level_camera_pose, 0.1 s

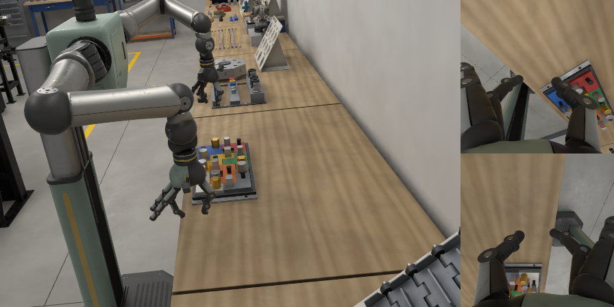R -159 644 1038, -1 100 0, -99 -1 -13, 42, tips 0 -31 145, 23 103 129, 0 29 147, -23 103 129. L -134 608 1825, 0 100 0, 75 0 -66, 48, tips 0 34 145, 23 -101 131, 0 -32 146, -23 -102 129. Base. Camera 772, -4 42 90, 100 9 0
R460661510499600500401499487042t500500500i500500500m500500500r500500500 L466652706500600500575500434048t500500500i500500500m500500500r500500500 B500500500

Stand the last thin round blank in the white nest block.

done
